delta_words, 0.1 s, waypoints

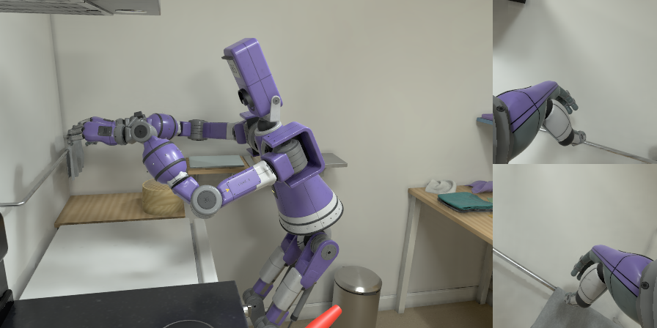R -644 387 1580, -74 65 -17, -63 -76 -14, 35, tips 15 22 124, 21 72 125, 4 72 126, -13 72 122. L -527 315 1281, -74 47 48, 67 46 58, 45, tips 14 -17 124, 21 -77 125, 4 -77 125, -13 -78 122. Base. Camera 724, 1 29 96, 100 -2 0

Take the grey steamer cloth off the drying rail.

R left 13 down 4 away 8 tipaway 0 close 1t500500500m500499500 L left 9 down 1 tipleft 1 open 1t500500500i500500500r500500500 B500500500
